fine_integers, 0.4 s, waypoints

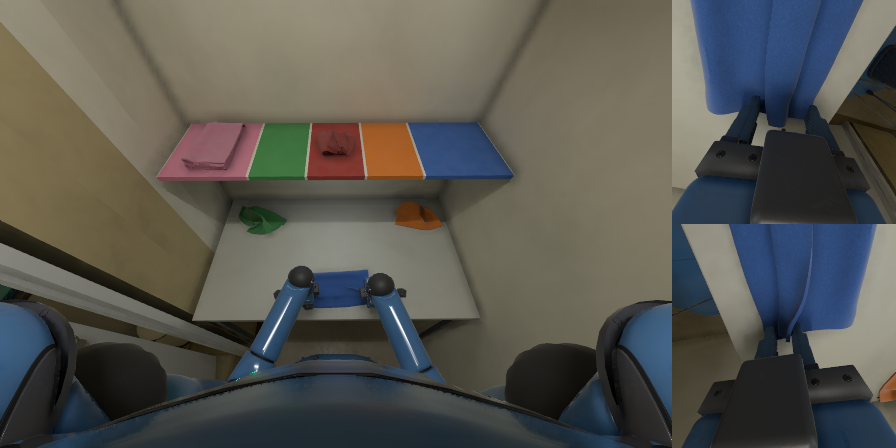R 377 -124 852, 20 1 -98, 97 10 20, 24. L 375 105 841, 7 1 -100, -99 -10 -7, 66. Base. Head 0 54. Camera 103 0 1698, 58 0 -81, 0 -100 0
37742,-12432,85240,20040,22274,2155,2440,37456,10546,84077,-22947,20682,-686,6585,0,0,0,12,9478

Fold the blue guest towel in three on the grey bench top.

38214,-12309,85624,20310,22582,1515,844,37488,10554,83951,-22953,20689,-678,6610,-20,-4,0,3,9474
